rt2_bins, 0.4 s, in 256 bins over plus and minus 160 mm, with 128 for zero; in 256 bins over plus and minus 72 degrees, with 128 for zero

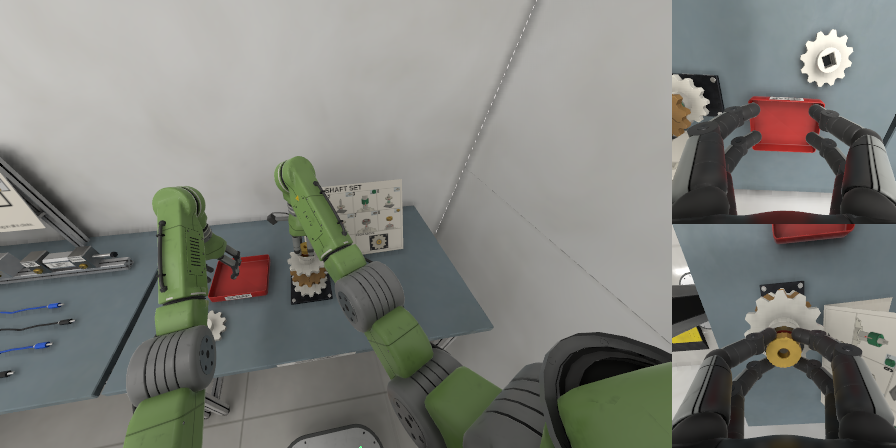R 583 4 229, 0 0 -100, 100 -7 0, 16, tips 19 -16 145, 18 16 145, -18 16 146, -18 -17 146. L 555 256 199, 0 -1 -100, -1 100 -1, 54, tips 19 35 146, 18 -35 147, -18 -35 147, -18 35 146. Base. Camera 118 -13 753, 72 -12 -68, -17 -99 0

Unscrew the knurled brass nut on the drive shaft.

0 128 128 128 128 128 181 255 127 127 128 128 128 128 128 129 128 128 127 128 128 128 128 128 128 128 146 128 128 128 128 128 128 128 128 128 128 128 128 128 128 128
